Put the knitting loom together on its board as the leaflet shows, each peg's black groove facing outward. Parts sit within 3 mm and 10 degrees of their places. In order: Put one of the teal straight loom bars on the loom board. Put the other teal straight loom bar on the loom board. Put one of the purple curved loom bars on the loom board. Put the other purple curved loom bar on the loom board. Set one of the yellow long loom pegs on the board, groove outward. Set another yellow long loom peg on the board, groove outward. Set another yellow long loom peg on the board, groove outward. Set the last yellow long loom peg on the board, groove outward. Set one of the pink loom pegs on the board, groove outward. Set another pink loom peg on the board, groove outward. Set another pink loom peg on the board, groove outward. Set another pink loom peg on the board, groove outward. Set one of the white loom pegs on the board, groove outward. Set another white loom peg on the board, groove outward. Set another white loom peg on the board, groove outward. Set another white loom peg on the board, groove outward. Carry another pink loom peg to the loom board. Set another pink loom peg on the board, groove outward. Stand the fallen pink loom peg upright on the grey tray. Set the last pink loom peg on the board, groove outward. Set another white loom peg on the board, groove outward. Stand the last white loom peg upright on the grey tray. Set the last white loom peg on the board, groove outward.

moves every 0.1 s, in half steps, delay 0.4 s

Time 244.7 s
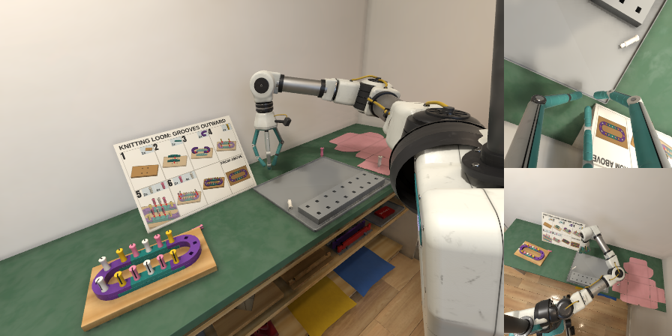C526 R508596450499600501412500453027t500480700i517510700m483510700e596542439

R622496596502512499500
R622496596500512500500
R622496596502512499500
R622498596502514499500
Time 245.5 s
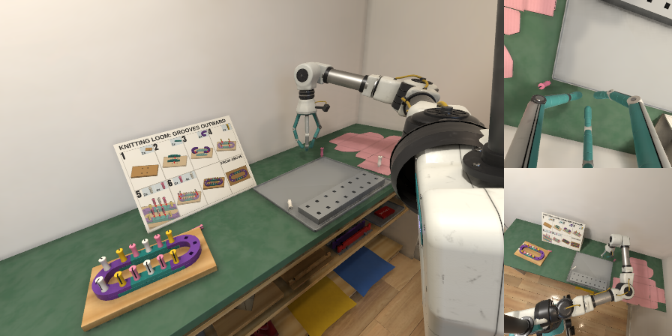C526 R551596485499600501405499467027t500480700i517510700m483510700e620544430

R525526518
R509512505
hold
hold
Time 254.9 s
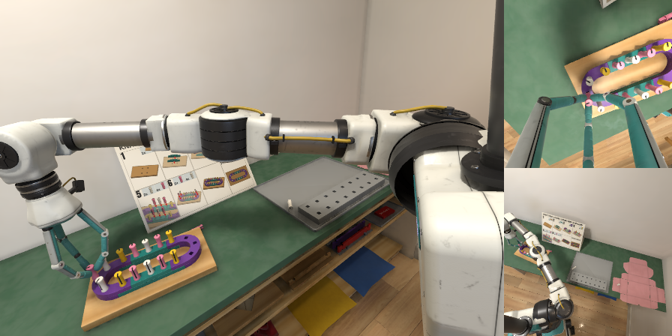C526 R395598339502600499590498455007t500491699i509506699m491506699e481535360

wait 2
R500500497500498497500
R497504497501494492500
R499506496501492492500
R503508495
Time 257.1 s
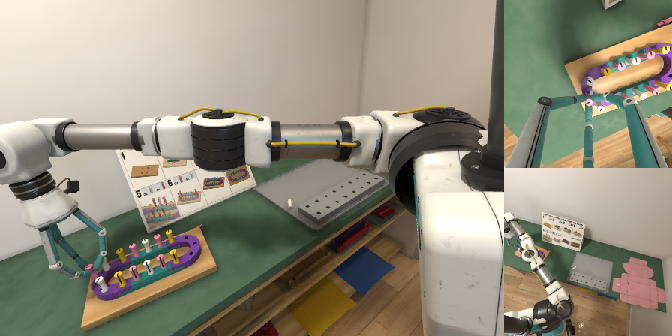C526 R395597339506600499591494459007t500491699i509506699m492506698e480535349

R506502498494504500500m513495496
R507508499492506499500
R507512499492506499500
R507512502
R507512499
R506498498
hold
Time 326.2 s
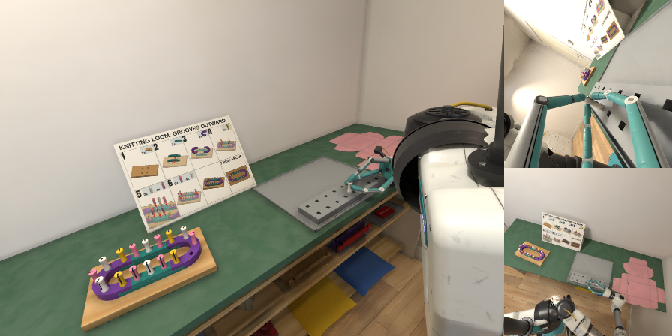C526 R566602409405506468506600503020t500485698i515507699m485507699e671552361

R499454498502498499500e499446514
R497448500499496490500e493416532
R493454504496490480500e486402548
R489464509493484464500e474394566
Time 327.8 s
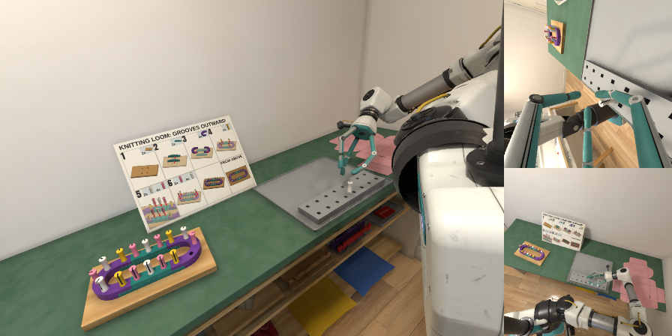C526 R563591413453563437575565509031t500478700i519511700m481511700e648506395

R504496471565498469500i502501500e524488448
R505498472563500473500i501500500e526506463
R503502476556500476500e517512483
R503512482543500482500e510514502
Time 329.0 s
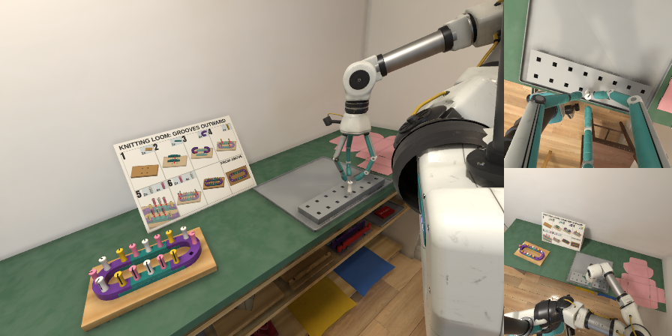C526 R565595409500600500593500536027t500480700i517510699m483510699e647495385

R500500497500422500500
R500502497502408499500
R500502497502402499500
R502502496500406497500
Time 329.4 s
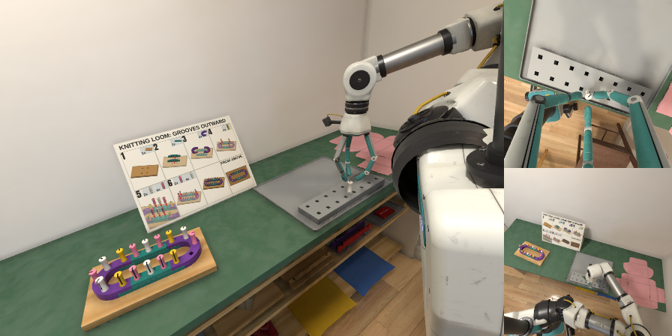C526 R565595409500600500589500547027t500480700i517510699m483510699e650502388

R500502497499416498500
R500506497500438500500
R500514497500458500500
R502524496
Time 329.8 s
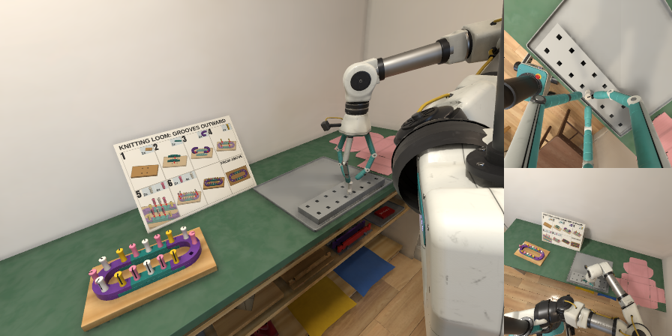C526 R565596409500600500552500586027t500480700i517510699m483510699e652509391

R500530497t500503500i498499500m502498500
R499524498500498500500t500509500i493496500m507496500
R500514497t500502499i497498499m503498499
R500504497t500506498i492495497m508495497
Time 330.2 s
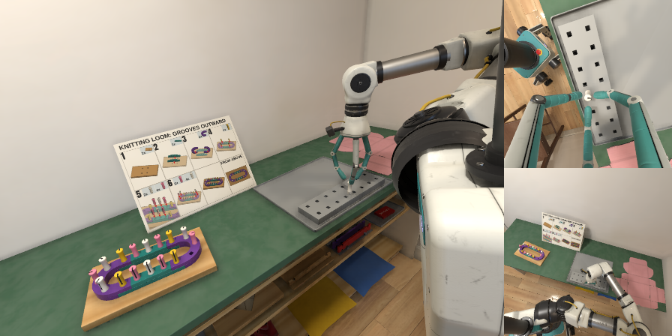C526 R566598409500600500518500598027t500480700i517510699m483510699e652512393

Rt500504500i497498500m503498500
R500500497t500503501i498499501m502499501
R500500497t500498501i501501501m499501501
Rt500501498i494497497m506497497
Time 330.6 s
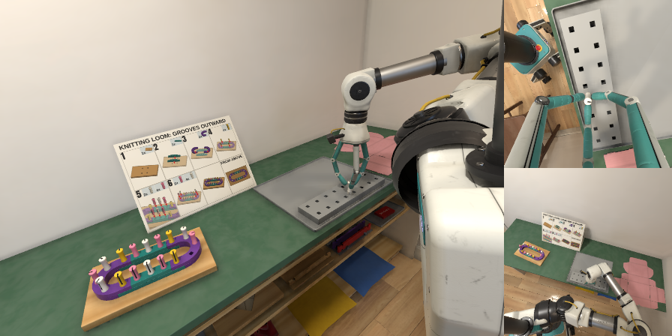C526 R566602409500600500516500599016t500485699i512507699m488507699e652513394

Rt500507496i490495495m510494495
Rt500510497i488493496m512493496
hold
hold
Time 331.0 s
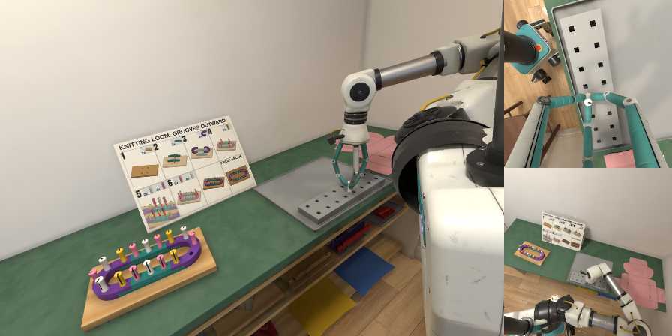C526 R566602409500600500516500599012t500487700i510506699m490506699e652513394

R496474495500502500500
R487452490500508500500
R454438476500524500500
R421442462500542500500
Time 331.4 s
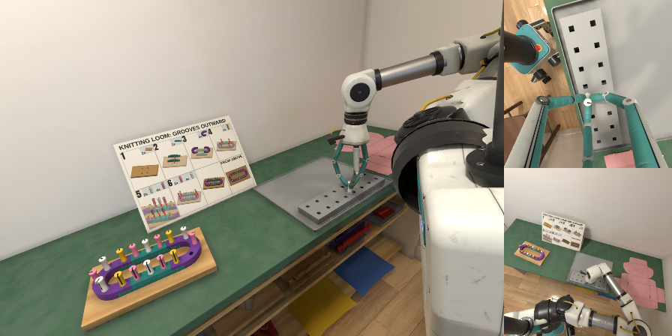C526 R566603409500600500516500599007t500489698i509505699m491505699e652513394

R405460455500550500500
R403478453500552500500
R410490455500548500500
R424496462500540500500e400572605
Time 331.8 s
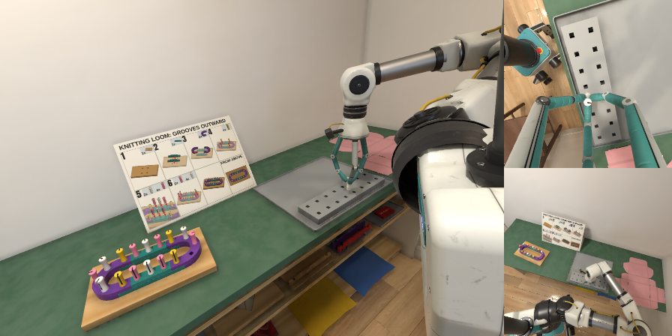C526 R561595407500600500524500597007t500489699i509505699m491505699e647512400

R441496471500532500500e418570579
R454496476501526502500e438530547
R459496477501524502500e453468516
R459496477500522500500e459422495
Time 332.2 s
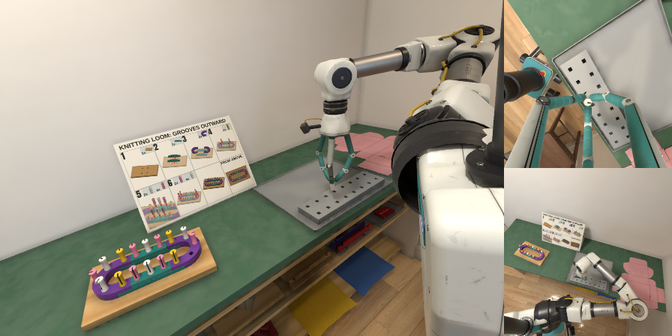C526 R545591400501600500551499586007t500489699i509505699m491505699e629518420

R457496476498520501500e457414486
R452496477498522501500
R430496467500536503500t500507498i489495496m512495496
R407498455501550502500
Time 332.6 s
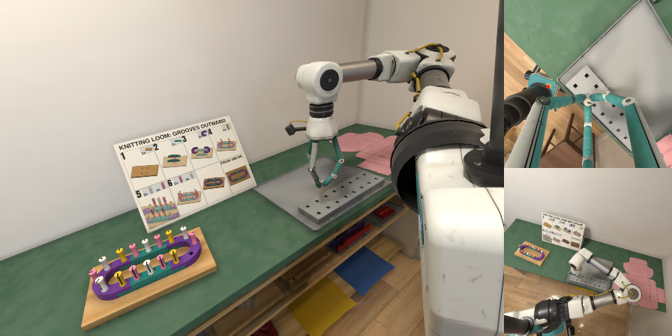C526 R537591396501600500565499576007t500489699i509505699m491505699e618515425

R383498444501562502500e344386469
R369500437500568500500e330408468
R364500434498572501500e333452481
R362500433500574503500e337494496
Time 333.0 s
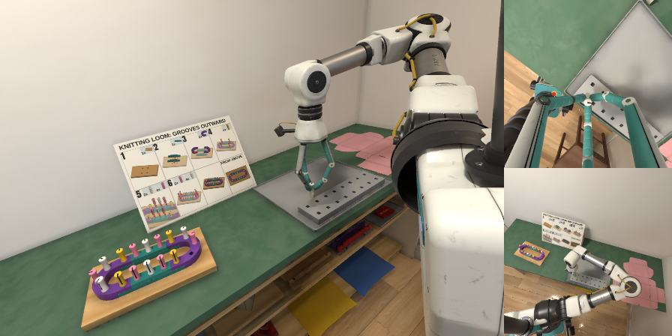C526 R528591392502600500577499564007t500490699i509505699m492505699e603494421

R362498433500574503500e346524507
R364498434501574502500i488494495m512494495e349542507
R373496439501568502500e366546503
R388498445501562502500e384560508
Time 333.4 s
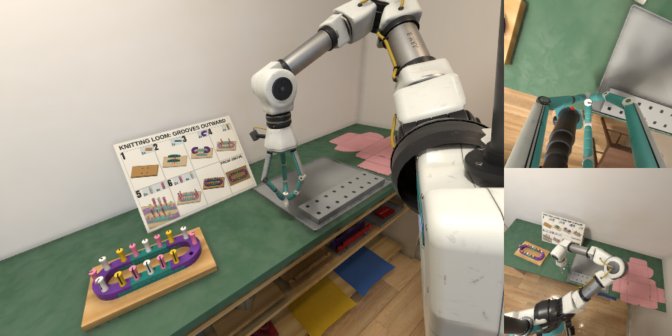C526 R505591382503600500596497529007t500490699i509505699m492505699e572481416

R402498452500554503500e396596525
R421498459500544503500e410618536
R436498467500534503500e420636538
R453498475501526502500
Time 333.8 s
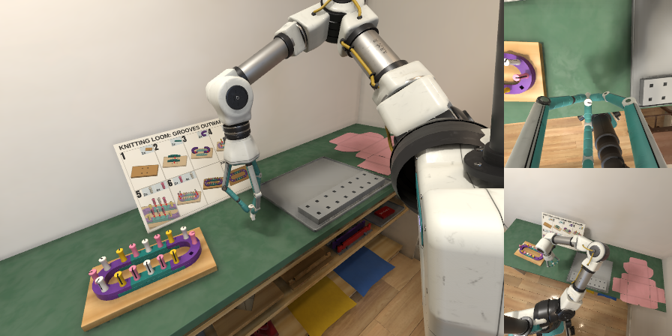C526 R482592371504600500599497486007t500490699i509505699m492505699e547488416

R467496483501520502500e442662533
Re459634526
hold
hold
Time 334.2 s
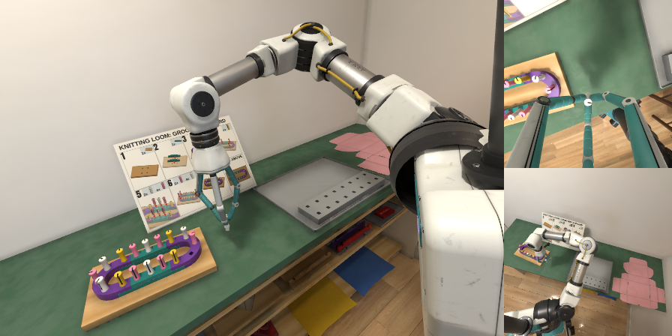C526 R469592365503600500593497463007t500490699i509505699m492505699e535503420

hold
hold
hold
hold
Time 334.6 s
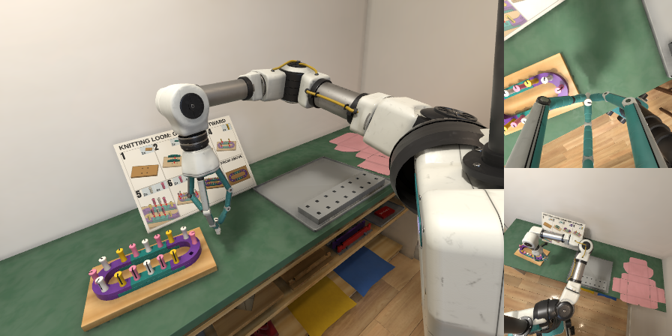C526 R465592363503600500589497455007t500490699i509505699m492505699e527523424

hold
R502498499
R503498500 B501502500
R507498502 B502504500
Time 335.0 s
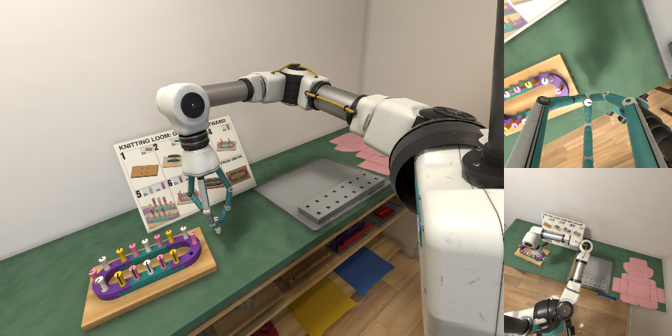C526 R465591363503600500589498455007t500490699i509505699m492505699e527524424

R511498504 B502505500
R514498504 B503506500
R518498509 B503508500
R517498511t500506498i487495495m513495495e521514516 B504509500
R522498513e525514518 B505510500
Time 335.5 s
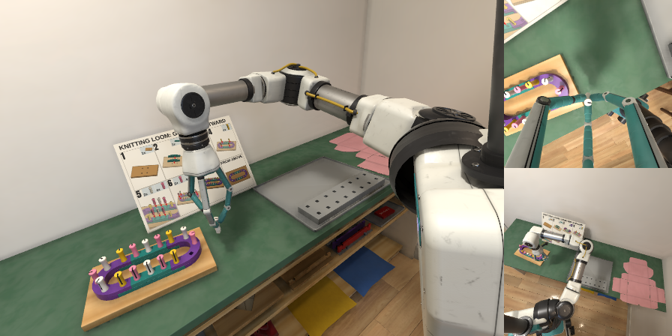C526 R464592363503600500590498455007t500490699i509505699m492505699e526524424

R524498513 B505512500
R527498517 B505513500
R528496515 B506513500
R528496518 B507514500
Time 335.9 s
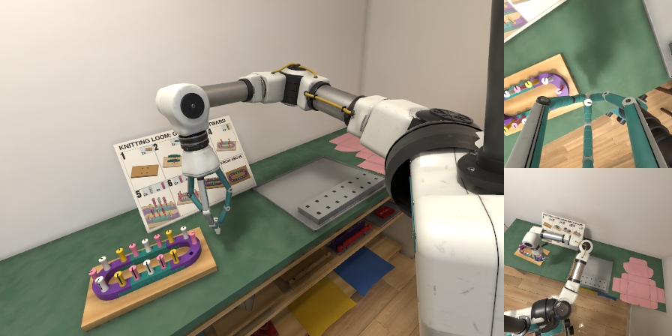C526 R464591363502600500590498456007t500490699i509505699m492505699e526525424

R531500521 B507515500
R532498520 B507515500
R534498519e540514519 B507515500
R534498521 B507515500
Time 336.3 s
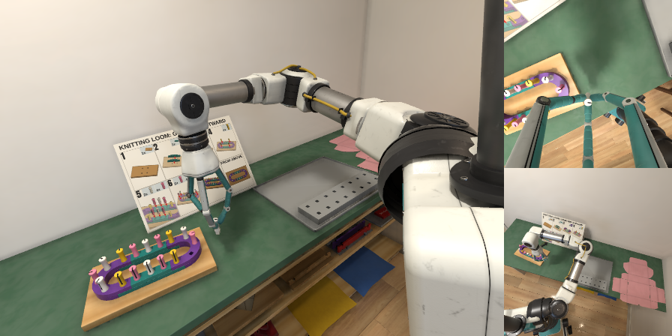C526 R464591363502600500590498455007t500490699i509505699m492505699e527525423

R534498521 B507516500
R532498523 B506516500
R532498520 B506515500
R531498518 B506514500
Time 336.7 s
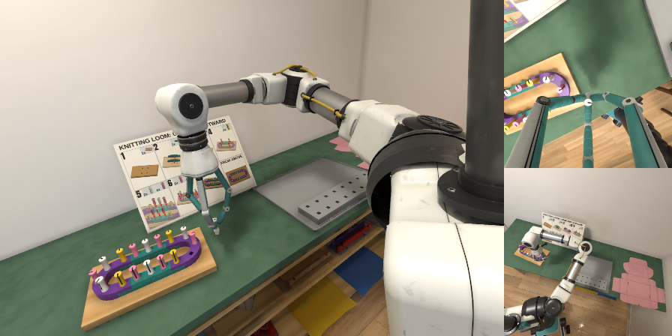C526 R464591362502600500590498456007t500490699i509505699m492505699e527526422

R530498520 B507514500
R528498518 B506513500
R527498517e536514512 B506512500
R526496515 B505511500
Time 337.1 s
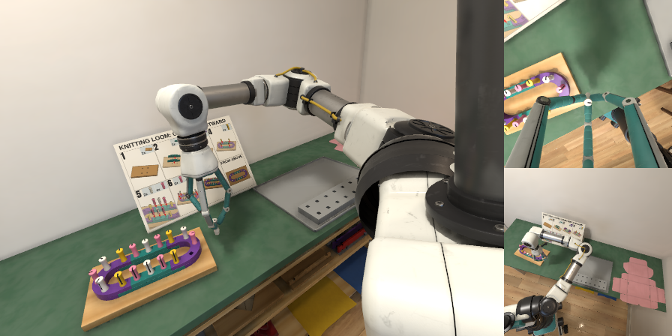C526 R464592362502600500590498456007t500490699i509506699m492505699e529526420

R523498515 B504510500
R519498510 B504509500
R518496509i487493495m513496495 B503507500
R512498505 B503506499
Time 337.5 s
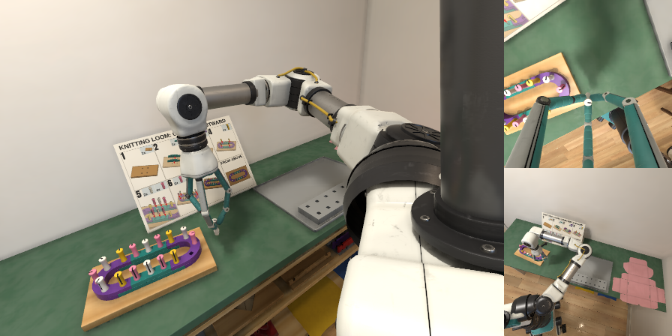C526 R464591362502600500590498455007t500490699i509506699m492505699e530528418

R511498504 B502504500
R507498502 B501503500
hold
R504496499
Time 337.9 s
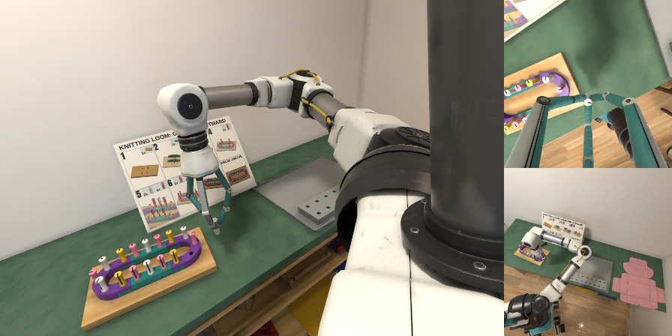C526 R464592362503600500590498456007t500490699i509505699m492505699e531528417

hold
hold
R500498497
Ri487495495m512494495
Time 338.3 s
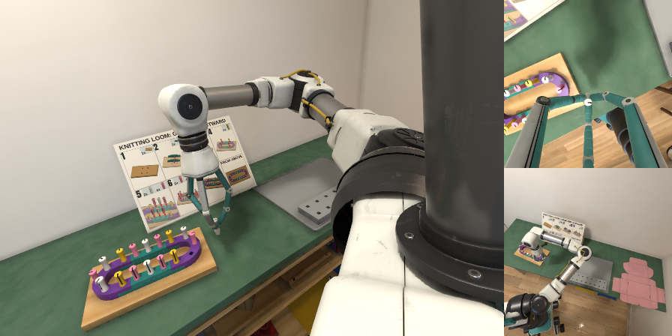C526 R464592362503600500589498455007t500490699i509505699m492506699e532528417

hold
hold
R487488490500510500500e495484497
R467482483500524500500e477462488
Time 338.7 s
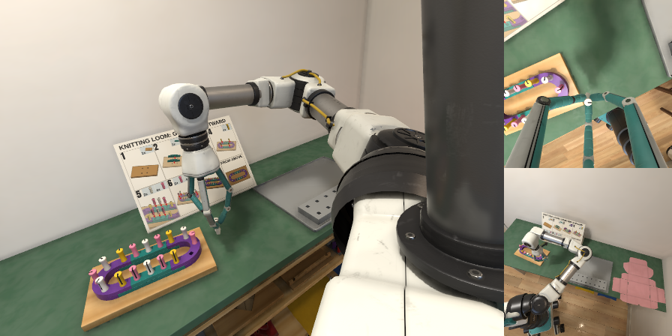C526 R465591363503600500589498455007t500490699i509505699m492506699e532528417

R429488466500552500500e441430471
R401508457502572499500i486494494e419416456
R410530461503566500500e424428457
R438544473501546502500e451464473
